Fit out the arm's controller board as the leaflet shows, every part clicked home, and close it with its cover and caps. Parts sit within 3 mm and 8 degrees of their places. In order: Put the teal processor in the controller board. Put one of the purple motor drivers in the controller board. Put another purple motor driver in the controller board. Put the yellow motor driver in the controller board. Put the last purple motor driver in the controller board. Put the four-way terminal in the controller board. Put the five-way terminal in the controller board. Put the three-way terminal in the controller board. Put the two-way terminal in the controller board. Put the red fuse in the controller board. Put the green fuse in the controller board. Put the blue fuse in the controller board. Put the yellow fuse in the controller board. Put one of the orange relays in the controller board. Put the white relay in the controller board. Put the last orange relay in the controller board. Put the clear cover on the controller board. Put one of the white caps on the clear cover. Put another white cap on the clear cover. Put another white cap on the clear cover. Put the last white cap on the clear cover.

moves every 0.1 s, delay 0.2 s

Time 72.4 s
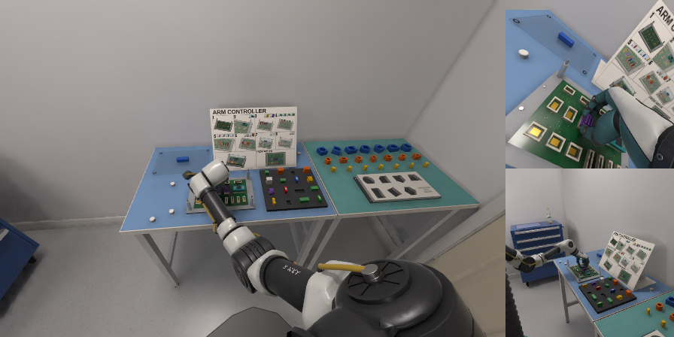C542 R468661394498600500490499599018t514528624i524559625m506563626r490543556l478542551e506619297 E464540

hold
hold
hold
R500498499500500500500
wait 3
Rt503525492i498490496m498486494
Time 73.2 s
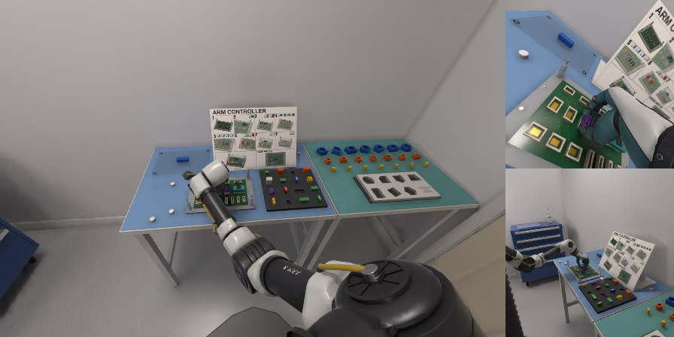C542 R468661394498600501490499599018t514528624i524559625m507563626r490543556l478542551e506619297 E464540

Rt501508498i499497499m499496498
Rt500499500i500501500m500501500
Rt500497500i500504500m501503500
Rt500495500i500507500m501505500
Rt501492500i500514500m501510499r500500503l500499501
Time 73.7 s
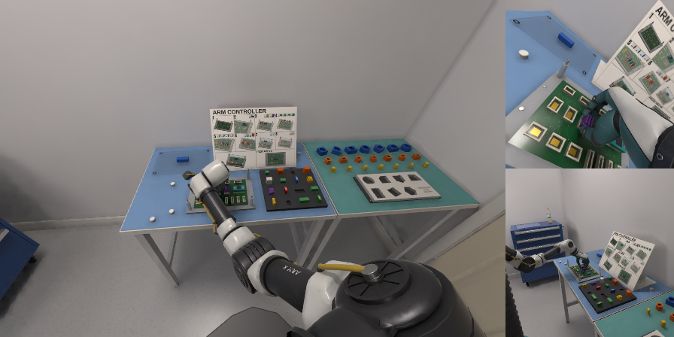C542 R468661394498600501490499599020t514527624i524559625m506565626r490543556l478542551e506619297 E464540

Rt501495500i500514500m500507499r500498506l500498505
Rt501498500i500508500r500496505l500498504
Rt500501500i500501500m499500500r500498505l501499506
Rr500501503
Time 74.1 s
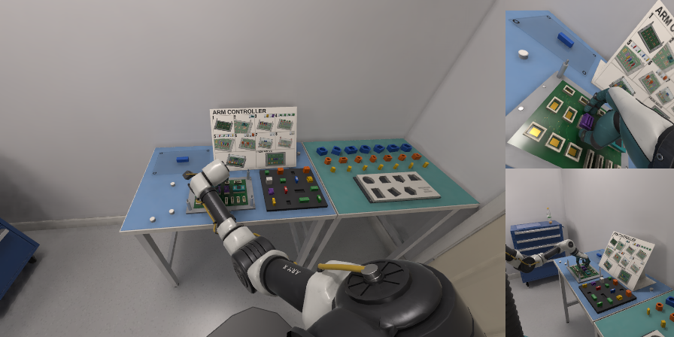C542 R468661394498600501490499599038t515520624i524572625m507573625r490543559l478541552e506619297 E464540

Rm500499500r500501503l501500504
Ri500499501r500500502
hold
Rr500499501
